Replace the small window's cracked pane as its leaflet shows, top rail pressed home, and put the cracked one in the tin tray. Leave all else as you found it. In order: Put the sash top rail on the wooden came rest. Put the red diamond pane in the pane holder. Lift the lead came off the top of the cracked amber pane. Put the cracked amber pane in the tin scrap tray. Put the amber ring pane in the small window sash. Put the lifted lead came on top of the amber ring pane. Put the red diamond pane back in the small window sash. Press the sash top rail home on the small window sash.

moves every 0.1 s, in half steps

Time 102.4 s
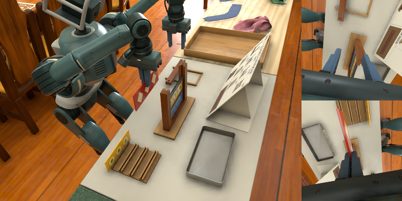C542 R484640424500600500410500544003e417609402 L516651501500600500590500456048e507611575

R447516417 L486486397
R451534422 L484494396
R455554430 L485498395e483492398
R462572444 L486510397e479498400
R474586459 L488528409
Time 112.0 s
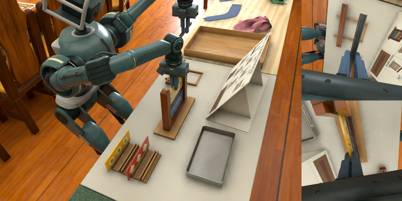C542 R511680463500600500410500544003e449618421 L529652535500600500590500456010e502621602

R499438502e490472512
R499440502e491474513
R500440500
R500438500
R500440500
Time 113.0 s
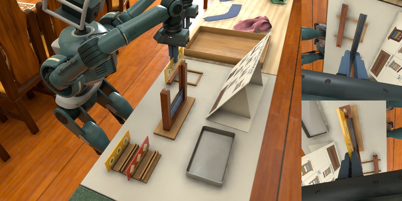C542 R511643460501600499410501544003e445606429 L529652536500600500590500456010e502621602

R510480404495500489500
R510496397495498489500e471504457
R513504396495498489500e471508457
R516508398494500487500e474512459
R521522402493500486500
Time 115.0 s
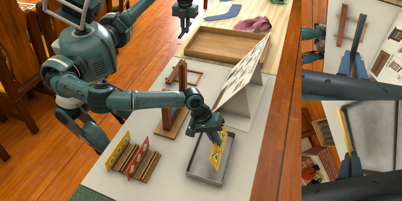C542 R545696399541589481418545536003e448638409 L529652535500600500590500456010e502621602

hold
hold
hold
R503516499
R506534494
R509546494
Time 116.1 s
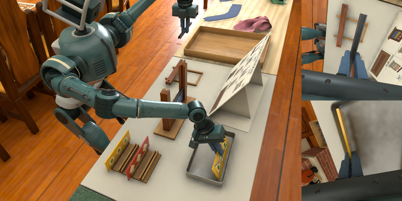C542 R548710397541589482419545537003e452647410 L529652536500600500590500456010e502621602

R503510499
hold
R500500500
R500500500
R491506503
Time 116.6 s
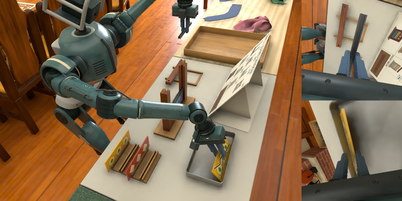C542 R548711397541589481419545536018e452648411 L529652536500600500590500456010e502621602

R481514507501500503500
R478520507502500504500
R480524508503500507500
R483524508504500508500
R483520508504500508500
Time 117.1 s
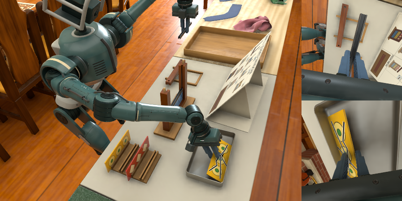C542 R543717399537591483417541537018e450648408 L529652536500600500590500456010e502621602

R479506510503500507500
R476488511503500507500
R487456506
R496430499502500501528
R484414495
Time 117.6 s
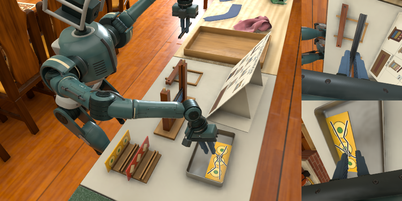C542 R539709400534593485415537538019e447643406 L529652536500600500590500456010e502621602

R464414493499500502500
R437430490e439444465
R417448488
R406460491
R402464493501500503500
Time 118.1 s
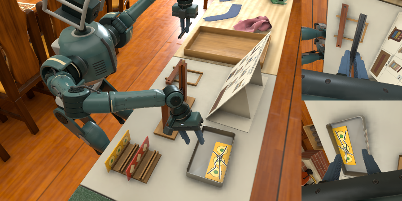C542 R522691398533593485415537538046e430630396 L529652536500600500590500456010e502621602

R401470495503500507500
R399476501504500508500
R396482509505502511500
R394488512506502513500e426498482
R395494517508502517500e429500487
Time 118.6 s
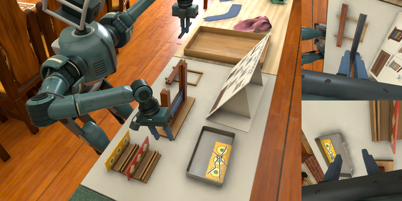C542 R494684400527596488413529540046e406628389 L529652536500600500590500456010e502621602

R395500522508502520500e436508489
R394502524508502520500e434514491
R393502525508502520500e433516492
R393502525508504520500
R396504523508504520500
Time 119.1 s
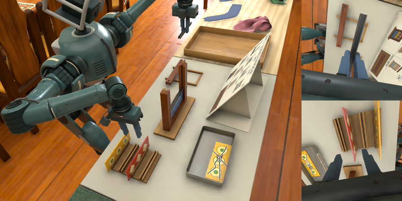C542 R465684407510599495410511543046e388633386 L529652536500600500590500456010e502621602

R408522521508502517500
R424540517507502514500
R455546511
R482540505501500506500
R494524501
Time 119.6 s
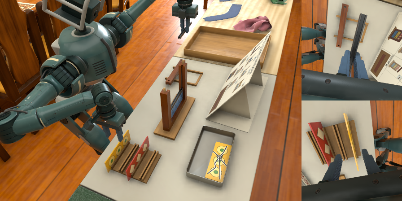C542 R448692411500600500410500544046e378641386 L529652536500600500590500456010e502621602

hold
hold
hold
R502522501500500500475
R502544501
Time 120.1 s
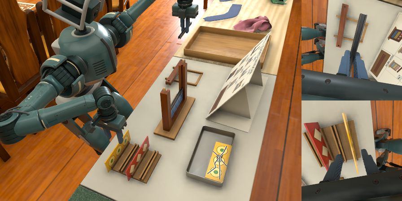C542 R448697411500600500410500544039e378642386 L529652536500600500590500456010e502621602

R500554500
R499554502
R499546502
R500534500
R500520500
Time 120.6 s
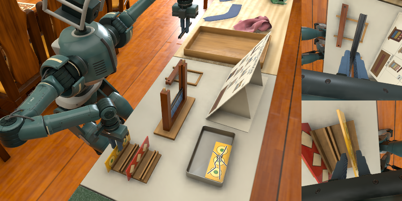C542 R448709411500600500410500544021e379645385 L529652536500600500590500456010e502621602

hold
hold
R501498498500500500479
hold
R500500500
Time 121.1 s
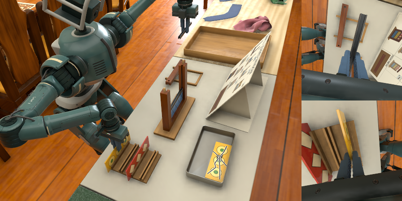C542 R448709411500600500410500544004e379645385 L529652536500600500590500456010e502621602

hold
hold
hold
R500482500
R500464500
R500448500
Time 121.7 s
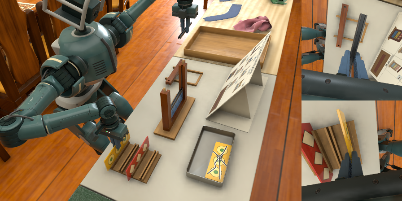C542 R448705411500600500410500544003e378645385 L529652536500600500590500456010e502621602

R500436500
R500420500
R499406502
R499398502
R500396500e511464505
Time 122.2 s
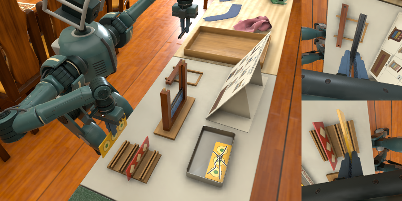C542 R448682411500600500410500544003e379640386 L529652536500600500590500456010e502621602

R502396501e512454508
R502398504
R510400511
R520402518
R534408529500500500500
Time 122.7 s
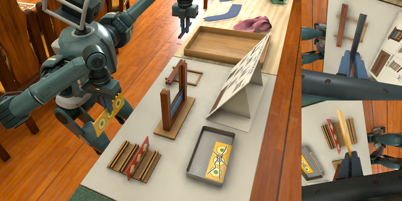C542 R451654413500600500410500544003e385626389 L529652535500600500590500456010e502621602

R546420540501500498500e555434526
R560438551e562434533
R569454559e570442536
R574472565501500498500e575454539
R576484567503500499500e574462541
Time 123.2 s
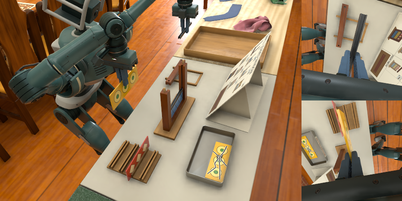C542 R467638427500600501410500544003e404610398 L529652536500600500590500456010e502621602

R579494566e575470542
R580498567501500498500e576474545
R579500569502500497500e574480551
R579502569e574486555
R580502567e575490561
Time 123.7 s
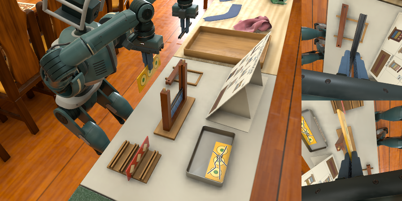C542 R489637446501600502410500544003e425603412 L529652536500600500590500456010e502621602

R580500567501500498500e573494564
R577504565e569502567
R572510562501500498500e563508565
R554530545e544514543
R533546526501500498500
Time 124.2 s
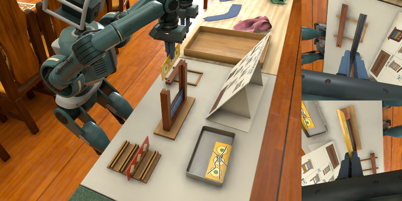C542 R509641463501600503410500544003e443604429 L529652536500600500590500456010e502621602

R513548509
R504538501
R499522497
hold
hold
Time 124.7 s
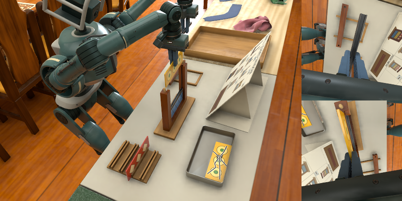C542 R511649464502600503410500544003e445607427 L529652536500600500590500456010e502621602

R500498500
hold
R500504500
R500508500
R500510500
R500510500
R498510499
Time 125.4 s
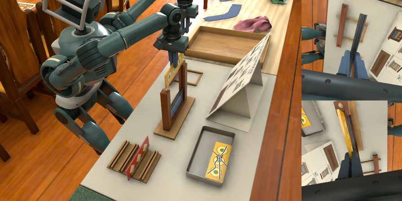C542 R511651464502600503410500544003e445608426 L529652536500600500590500456010e502621602

R499510497
R498508496
R497504493
R498504496
R500506500497500501500
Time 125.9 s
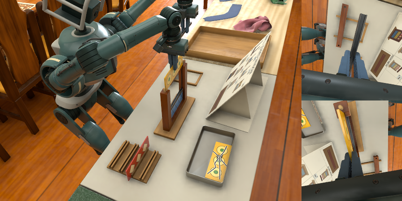C542 R510653463502600504410500544003e445608425 L529652536500600500590500456010e502621602

R502508501493500503500
R501508503493500503500
R501506503
R500502500
hold
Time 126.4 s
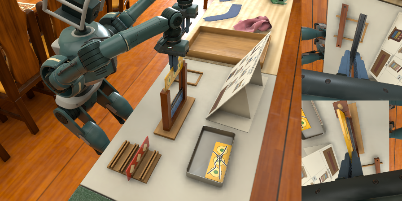C542 R511655463500600500410500544003e446608426 L529652536500600500590500456010e502621602

hold
R500520500
R500544500
R500558500
R500562500
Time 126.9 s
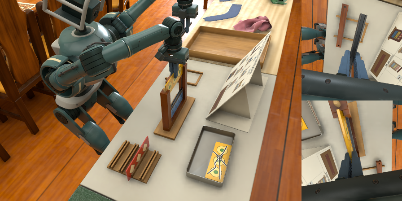C542 R511665463500600500410500544003e447611424 L529652536500600500590500456010e502621602

R501564503
R502566501e509518494
R500564500
R500556500
R500540500
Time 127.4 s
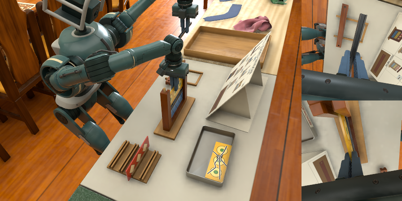C542 R511682463500600500410500544003e449617422 L529652536500600500590500456010e502621602

R500524500
R500516500
R500514500
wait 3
R500500500500500500500
hold
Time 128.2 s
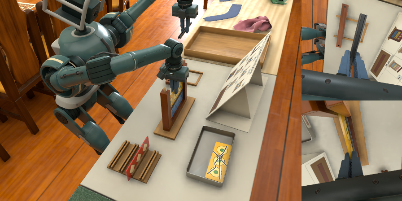C542 R511685463500600499410500545003e450619421 L529652536500600500590500456010e502621602

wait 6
R500500500500500500518
hold
hold
hold
R500496500
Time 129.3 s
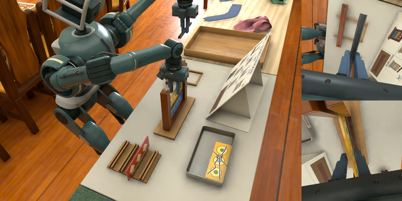C542 R511685463500600499410500545021e450619421 L529652536500600500590500456010e502621602

R500480500
R500458500
R498432499
R497412501
R499402502
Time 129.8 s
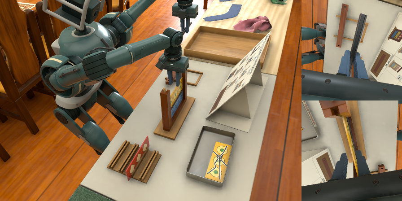C542 R511674463500600500410500545021e448614423 L529652536500600500590500456010e502621602

R497402498502500501525 L499500494
R489408483 L494498477
R476422463e468470494 L488498456499500502500
R461454439e454478465 L483496431
R451484422e443494441 L478496414
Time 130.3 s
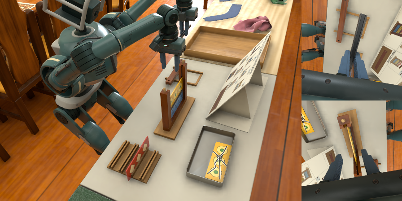C542 R506649456500600500410500545046e440606421 L526652527499600500590500456010e504618595

R446502412 L475496403498500499500
R446506412 L475496400497500501500
R445508416 L474496401497500501500
R447512417 L474496401497500501500e502476417
R447522417 L475496403497500501500e497478414
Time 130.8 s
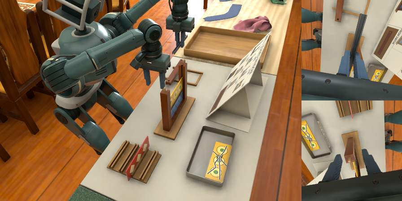C542 R490651432500600501410500544046e422610404 L519651499499600499590500456010e507611573

R449534421 L475494403e495486413
R453548426 L477496401497500501500e492492411
R456558433 L477498401e487494410
R458568439 L476502405497500501500e484500411
R462574444 L478508414e483506420
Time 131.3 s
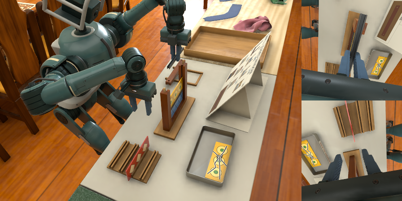C542 R478663414500600501410500544046e406621392 L513650475498600498590501456010e504609547

R465580448 L484528437e490514446
R469582453 L491546463e501518472
R476582463 L497546486e509516494
R483578475 L501536498e509512504
R492564487 L502520501
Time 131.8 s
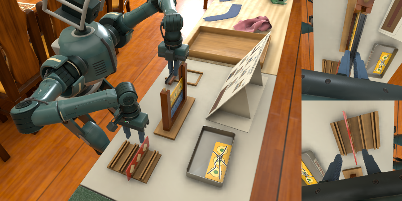C542 R469687402500600501410500545046e396633386 L510660463498600497590500456010e504613539

R498544496498498499500
R498520499
R498506499500500500500 L499498502
hold
hold
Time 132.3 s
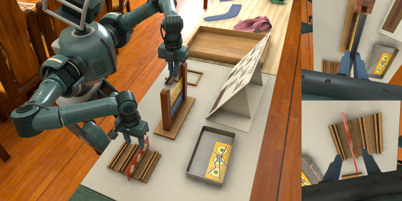C542 R469693401500600500410500544046e396635386 L510661463498600497590500456010e504613540

L500500500
L500504500
L500510500
L500512500
L500510500
L500510500
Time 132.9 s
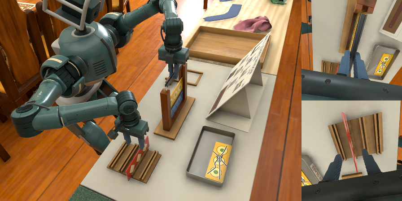C542 R469693401500600500410500544046e396635386 L510663463498600497590500456010e505614540

L502510501
L504508505
L504504508
L501504506501500498500
L501506503504500498500
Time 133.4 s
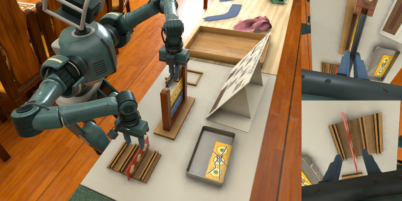C542 R469693401500600500410500544046e396635386 L510665464498600496590500456010e506615541

L500510500506500499500
L500510500504500498500
hold
hold
hold
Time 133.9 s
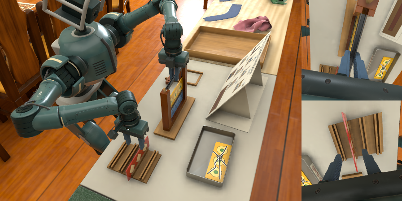C542 R469693401500600500410500544046e396635386 L510667464500600500590500456010e506615539

L498520499
R500502500500500500475 L498542499
R500522500 L501554498
R500542500e501506498 L501552498
R499554497 L500540500
